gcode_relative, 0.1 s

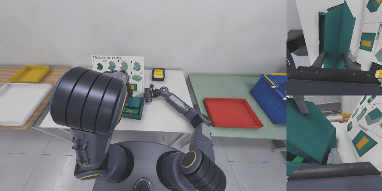R 513 109 48, -11 96 -27, 99 11 0, 0. L 405 149 163, 13 0 -99, 99 -5 13, 60. Base. Camera 46 7 710, 59 6 -80, 10 -99 0

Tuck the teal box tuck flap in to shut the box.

T2 G91 G1 X-3.2 Y0.4 Z-4.8 A-0.5 B-1.6 C0.2 S58.7
